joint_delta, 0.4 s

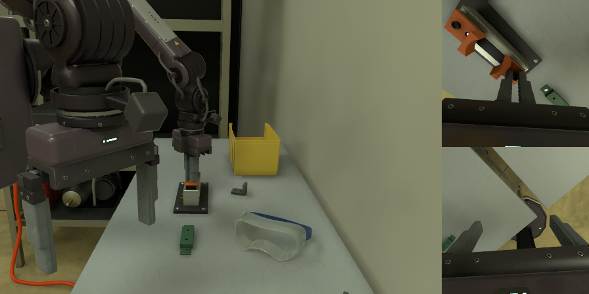R joints 142 -1 -123 94 -51 49 -172, 441 48 254, 0 0 -100, 0 -100 0, 110. L joints 32 144 -81 129 -39 15 -14, 124 529 89, 0 0 -100, 98 -19 0, 9. Torso joints 705. Base. Camera 751 -150 460, -59 75 -30, 78 62 2

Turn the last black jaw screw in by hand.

L440507509502555511157499 B500500500
